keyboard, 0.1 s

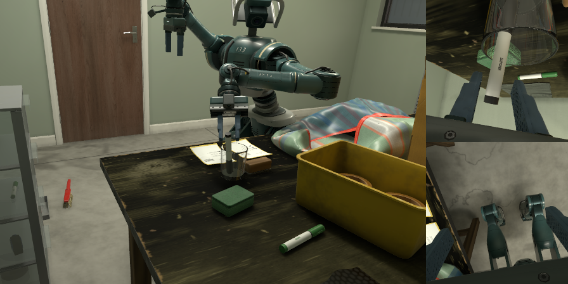R -145 136 1328, 0 100 0, -47 0 89, 110. L 62 318 888, 1 69 -72, 99 -9 -7, 36. Camera 450, 2 36 93, 100 -5 0

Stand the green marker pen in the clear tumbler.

L> r17 w2 z40
